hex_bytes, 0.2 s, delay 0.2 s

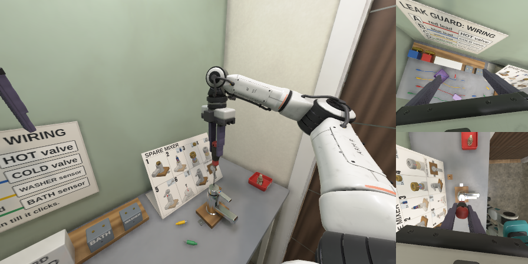R 69 236 453, 3 100 2, 53 0 -85, 31. L -398 95 212, -16 95 27, 42 -18 89, 128. Base. Camera 553, 0 33 94, 100 0 0

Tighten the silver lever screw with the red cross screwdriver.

8098008048347FF2D5FFD800800800800800800000800800800
